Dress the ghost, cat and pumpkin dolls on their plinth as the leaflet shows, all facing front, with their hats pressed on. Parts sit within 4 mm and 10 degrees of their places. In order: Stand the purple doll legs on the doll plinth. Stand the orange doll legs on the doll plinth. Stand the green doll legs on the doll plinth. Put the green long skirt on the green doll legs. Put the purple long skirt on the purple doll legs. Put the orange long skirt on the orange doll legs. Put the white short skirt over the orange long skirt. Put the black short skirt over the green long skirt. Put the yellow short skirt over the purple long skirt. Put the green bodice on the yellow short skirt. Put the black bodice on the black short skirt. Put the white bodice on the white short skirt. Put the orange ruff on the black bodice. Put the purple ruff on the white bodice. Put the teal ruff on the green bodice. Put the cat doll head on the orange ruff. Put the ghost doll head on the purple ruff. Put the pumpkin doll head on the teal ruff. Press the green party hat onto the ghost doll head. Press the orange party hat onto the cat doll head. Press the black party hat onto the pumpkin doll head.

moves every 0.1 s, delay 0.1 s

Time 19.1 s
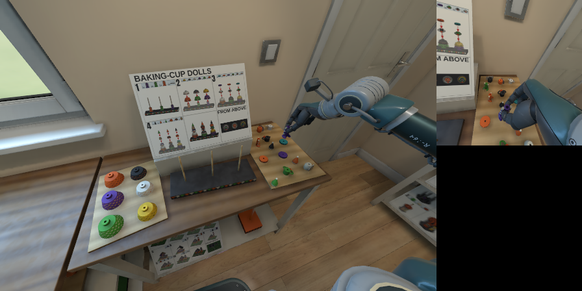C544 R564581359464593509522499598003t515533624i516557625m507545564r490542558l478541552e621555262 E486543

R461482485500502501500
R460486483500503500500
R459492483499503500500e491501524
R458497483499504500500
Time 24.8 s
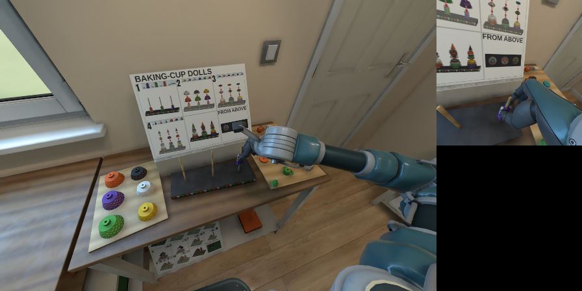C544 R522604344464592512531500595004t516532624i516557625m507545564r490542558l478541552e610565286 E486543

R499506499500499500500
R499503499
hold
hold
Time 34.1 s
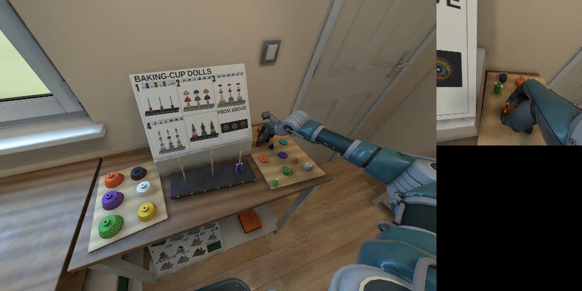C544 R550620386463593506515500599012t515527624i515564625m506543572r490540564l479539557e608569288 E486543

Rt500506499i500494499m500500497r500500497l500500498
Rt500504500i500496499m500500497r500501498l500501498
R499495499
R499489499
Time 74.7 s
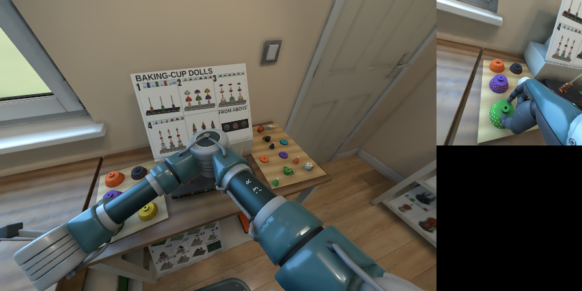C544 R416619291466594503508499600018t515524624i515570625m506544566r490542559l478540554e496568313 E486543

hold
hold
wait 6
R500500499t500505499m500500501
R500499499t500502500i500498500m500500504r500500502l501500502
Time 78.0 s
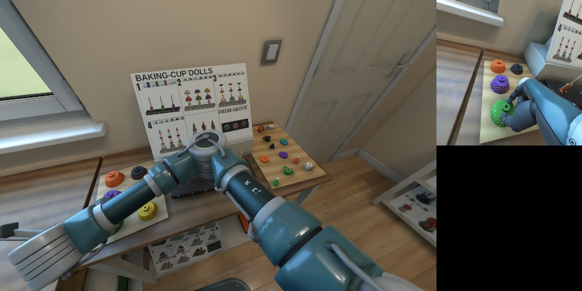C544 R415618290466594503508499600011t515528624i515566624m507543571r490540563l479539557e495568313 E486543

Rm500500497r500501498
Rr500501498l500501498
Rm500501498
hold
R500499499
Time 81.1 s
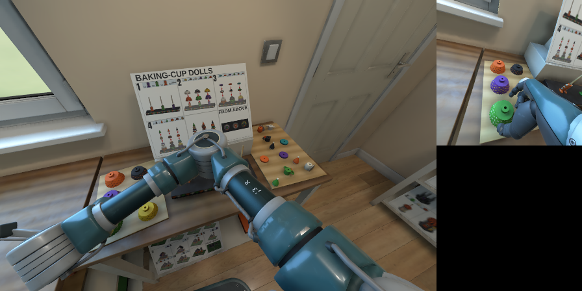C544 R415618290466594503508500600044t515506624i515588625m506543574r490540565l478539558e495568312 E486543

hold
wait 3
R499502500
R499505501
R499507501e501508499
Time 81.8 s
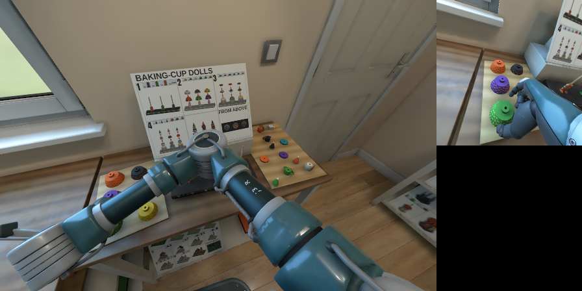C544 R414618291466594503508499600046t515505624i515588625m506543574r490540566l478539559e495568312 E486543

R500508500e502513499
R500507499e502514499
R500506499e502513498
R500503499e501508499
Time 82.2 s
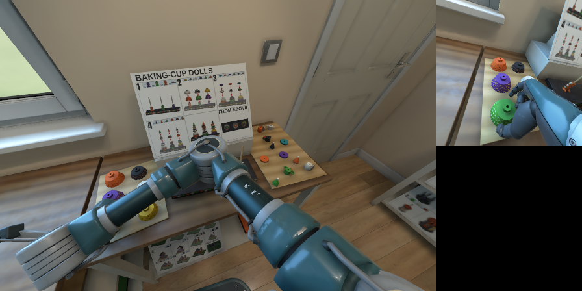C544 R414622291466594503508500600046t515505624i515588625m506543574r490540566l478539559e495572312 E486543

hold
hold
hold
hold
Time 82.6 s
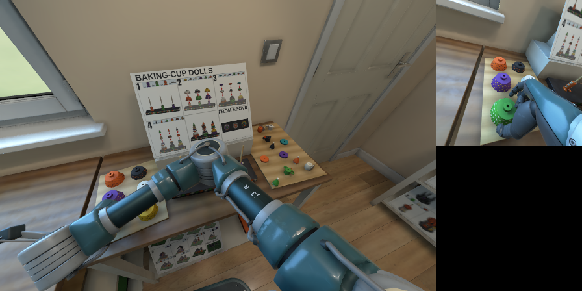C544 R414622291466594503508499600046t515505624i515588625m506543574r490540566l478539559e495574312 E486543

Rt500505500i500496500
Rt500507500i500494500
Ri500494500
Rt500505500i500494500
Rt500504500i500495500
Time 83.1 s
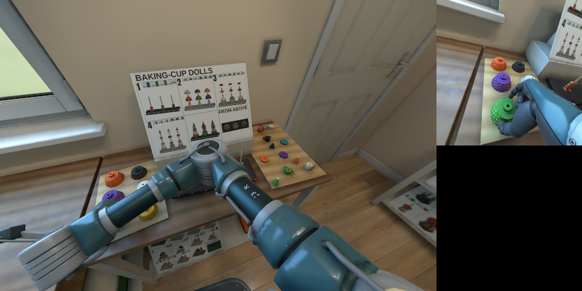C544 R414622291466594503508499600036t515512624i515582625m506543574r490540566l478539559e495574312 E486543

Rt500504500i500495500
Rt500502500i500497500
Rt500505500i500495500m501500497r500500498l501501498
Rr500500497
Rt501506500i501494500m500500497l501500497
Rm500500497r500500497l500500498
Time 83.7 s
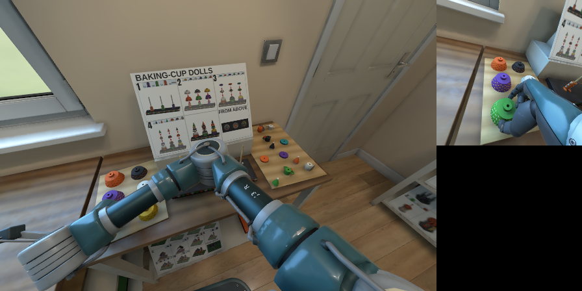C544 R414622291466594503508499600033t515513624i515579625m507543572r490540564l479540558e495574312 E486543

Rm500500497r500500497l500500498
Rt500506500m500500497l500501498
hold
Ri500494499m500501498r499501499l500501499
hold
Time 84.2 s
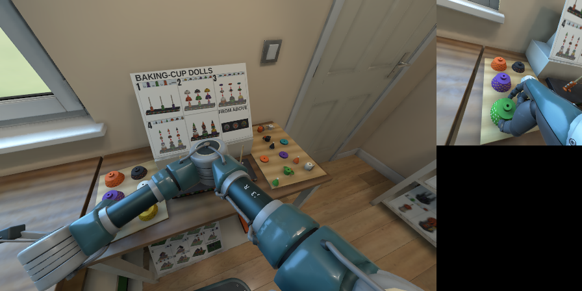C544 R414622291466594503508499600033t515514624i516579626m506543567r491540560l479540554e495574312 E486543

R500497500
R500492500
R501487499
R501484499
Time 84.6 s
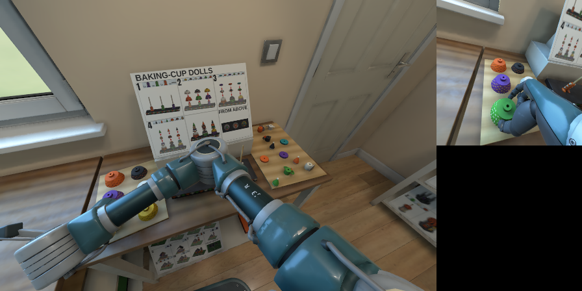C544 R414620291466594503508500600033t515513625i515579625m506544566r490541560l479541554e495573312 E486543

R500486499
R500490499
R500495499
hold
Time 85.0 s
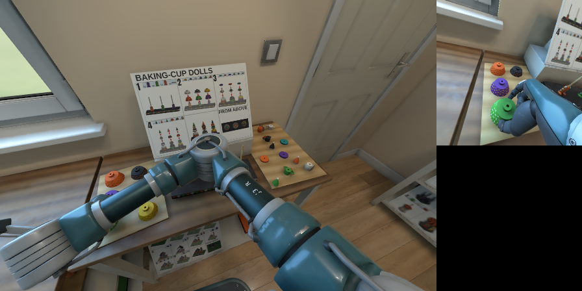C544 R414615291466594503508500600033t515513625i515579625m506544566r490541560l479541554e495570312 E486543

hold
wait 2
R502495500
R503489501
R505480504500501500500e504480505
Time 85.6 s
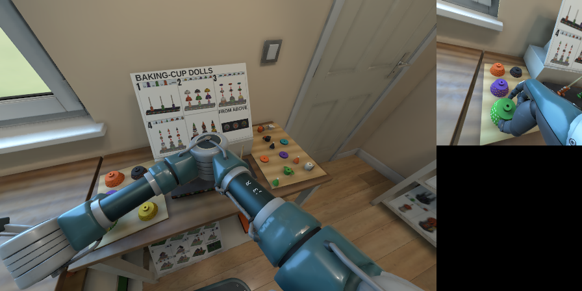C544 R414613291466594503508500600033t515513625i515579625m506544566r490541560l479541554e495570312 E486543

R507473506e506463507
R510466507500501500500
R513461508500501500500e514448506
R519463512500502500500e521441506
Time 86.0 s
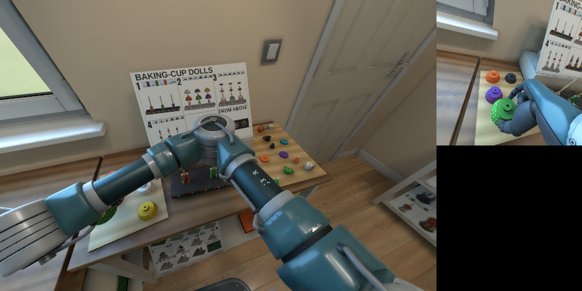C544 R418601294466594503509500600033t515513625i515579625m506544566r490541560l479541554e498558315 E486543

R525467515e529447505
R530472517500501499500e535462506
R532474518500502499500e537475507
R533475519e539485509
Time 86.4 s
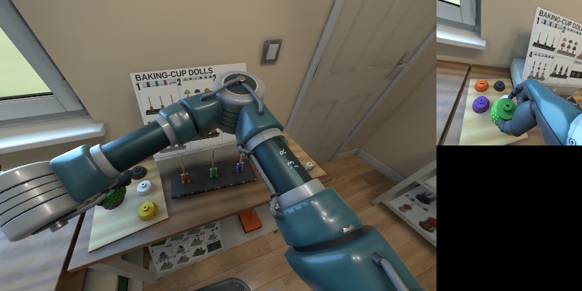C544 R429587301466594505512499599033t515514625i515578625m506544566r490541560l479541554e509536317 E486543

R534476519500502500500e542480505
R535478519e545476501
R536482519500501499500e546484501
R538490520500501499500e547497503
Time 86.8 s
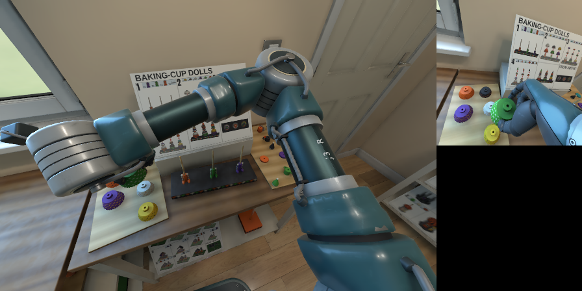C544 R443578310466594506514499599033t515514625i515578625m506544566r490541560l479541554e527528319 E486543

R539498521500501500500e548505503
R539501522
R539500522
R538500521500501499500
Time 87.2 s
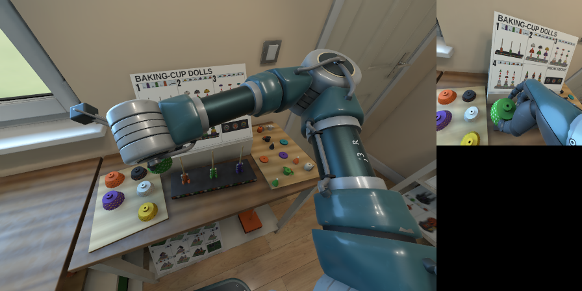C544 R460577319466594506515500599033t515514625i515578625m506544566r490541560l479541554e547529320 E486543

R538501521
R538502521
R539502520500501500500
R538501518e545518484
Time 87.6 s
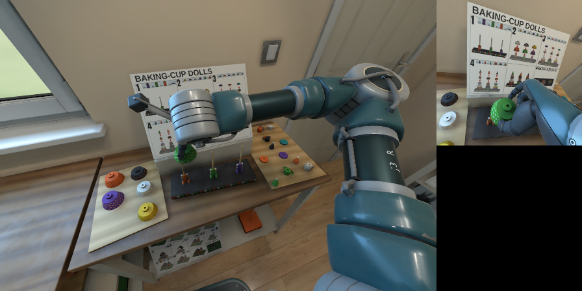C544 R477578329467594506516500599033t515514625i515578625m506544566r490541560l479541554e568533317 E486543

R536501516
R532502513
R527505509
R518512505
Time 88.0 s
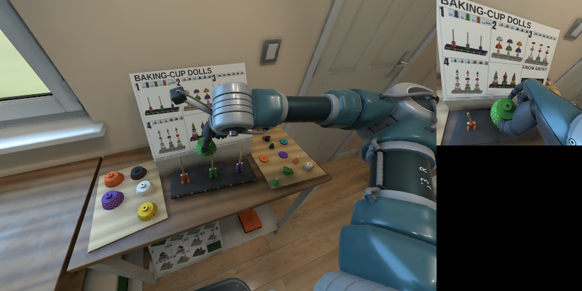C544 R492578336466594506517500599033t515514625i515578625m506544566r490541560l479541554e585539309 E486543

R509518502
R503518500
R500515499
R499510499
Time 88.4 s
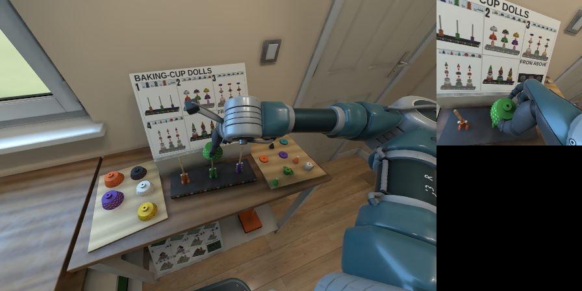C544 R496585337467594506517500599033t515514625i515578625m506544566r490541560l479541554e591544307 E486543

R498506499
R498503499
hold
hold
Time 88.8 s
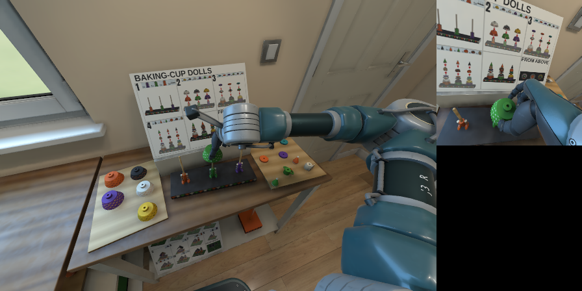C544 R495588337467594506517500599033t515514625i515578625m506544566r490541560l479541554e590546307 E486543

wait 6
R499499499
hold
hold
hold
R498500499
R498501498
R498503498
R498504499
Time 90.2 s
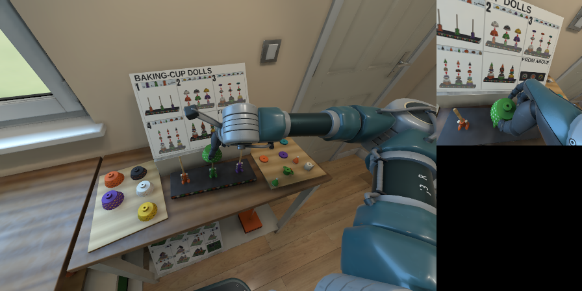C544 R495588337467594506517500599033t515514625i515578625m506544566r490541560l479541554e590546307 E486543

R498505499
R499506499
R499507498
R499507498
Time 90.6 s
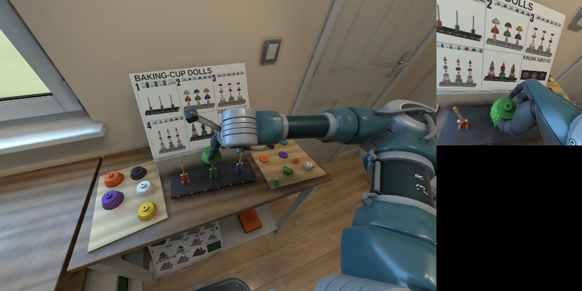C544 R495590337467594506517500599033t515514625i515579625m506544566r490541560l479541554e590547308 E486543

R499506499t499506499i500494500r500501499
R500505499
R500505499
R500504499
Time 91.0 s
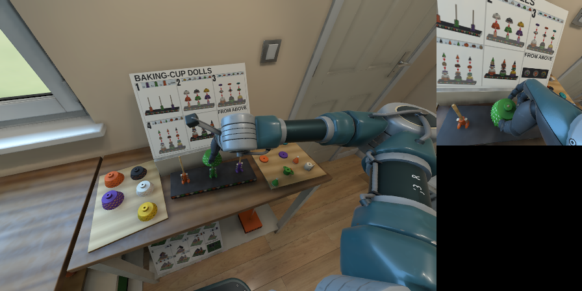C544 R495593337467594506517500599032t514514624i515578625m506544566r490542559l479541554e590548308 E486543

R499502499
hold
hold
hold
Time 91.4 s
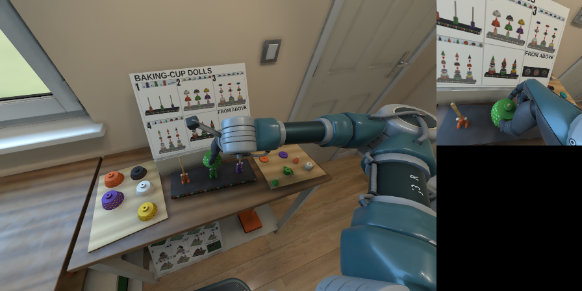C544 R495594337466594506517500599032t514514624i515578625m506544566r490542559l479541554e590549308 E486543

hold
R500502499
R500506499
R500510499
R500514499
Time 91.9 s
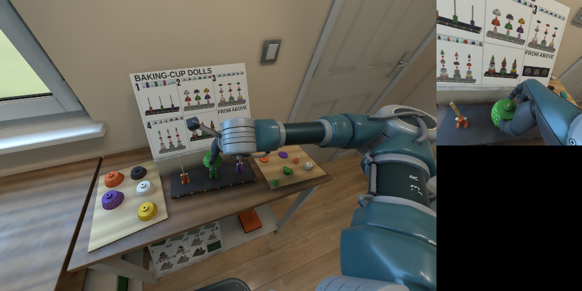C544 R495595337467594506517500599032t514514624i515578625m506544566r490542559l479541554e590549308 E486543

R500518499e503506499
R500520499t501507500
R500518499
R499516499
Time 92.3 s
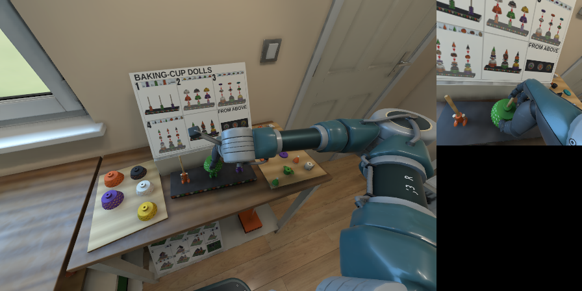C544 R495602337467594506517500599032t514514624i515577625m506544566r490542559l479541554e590552308 E486543

R499514499
R499512499
R500510499
R500509500
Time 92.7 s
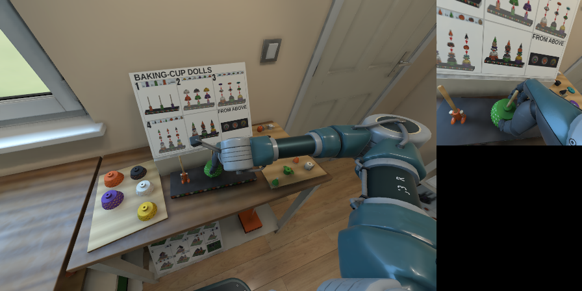C544 R495608337467594506517500599032t515514625i515577625m506544566r490542559l479541554e590555309 E486543

R500508499
R500506499
R500504499
hold
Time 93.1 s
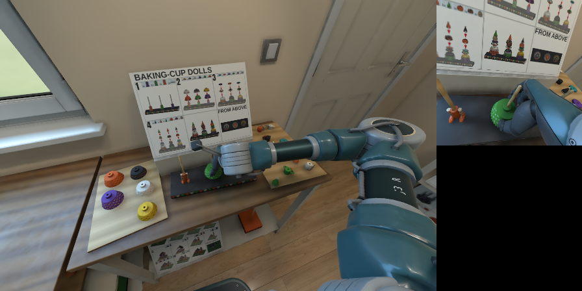C544 R495612337467594506517500599032t515514625i515577625m506544566r490542559l479541554e590557309 E486543

R500501499
Rt500505499i501496499
Rt500502500i500499500
Rt500499500i500501500
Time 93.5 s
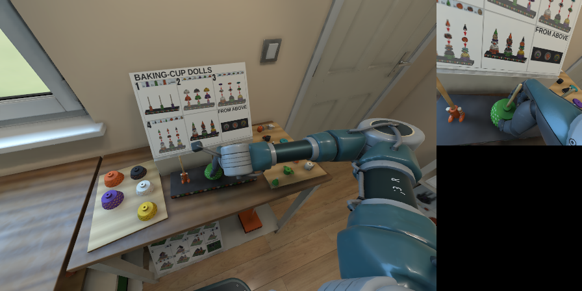C544 R495613337467594506517500599032t515514625i515577625m506544566r490542559l479541554e590557309 E486543

Rt500499500i500502500
Rt500498500i500502500
Rt500498500i500503500
Rt500495500i500506500m500500501r500500501l500500501
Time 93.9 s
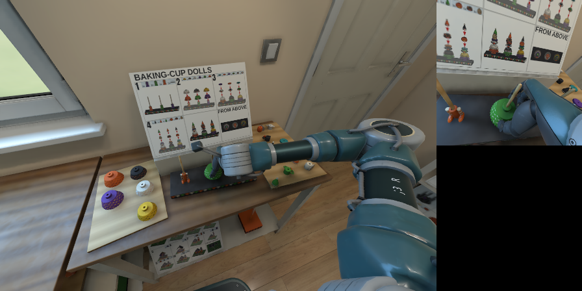C544 R495613337467594506517500599035t515512625i515579625m506544566r490542559l479541554e590557309 E486543

Rt500494500i500507500m500499504r500500502l500500502
Rt500496500m500500505r500501503l500500503
Rm500500505r500501503l500500502
Rm500500504r500500502l500500502
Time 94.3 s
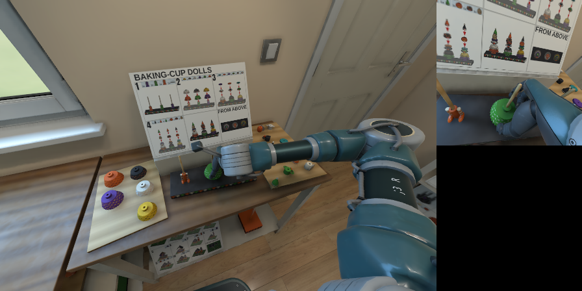C544 R495613337467594506517500599044t515507625i515586625m506544570r490542561l478541556e590557309 E486543

Rr500500502
hold
Rr500499501l500499501
Rr500499501
hold
Rr500499501l501500501
R499499499
R499495499r500499501l501499501
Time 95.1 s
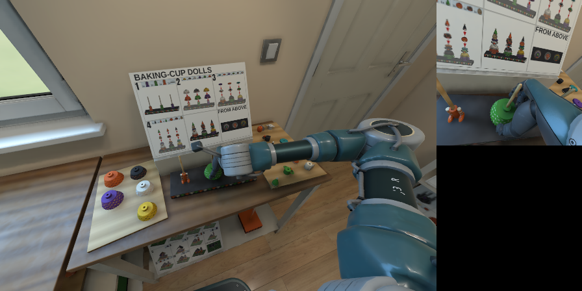C544 R495613337467594506517500599044t515506625i515587625m506544574r490541565l478540559e590557309 E486543

R499489499i500501500
R499480498
R499472498
R499463498e502480497
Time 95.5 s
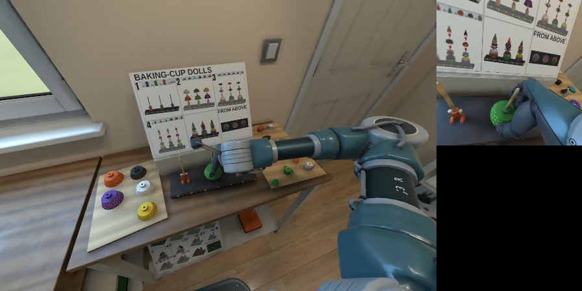C544 R495608337466594506517500599045t515506625i515588625m506544574r490540566l479539560e590555308 E486543

R498455499t500499500
R498451498
R496453497
R486461491500499500500
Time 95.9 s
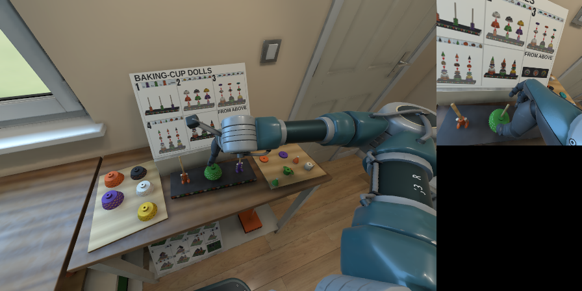C544 R495591337466594506517500599045t515506625i515588625m506544574r490540566l479539560e590547308 E486543

R473473484500497500500
R463486479500496500500
R458495478500496500500e460485519
R455498478500496500500e455485519
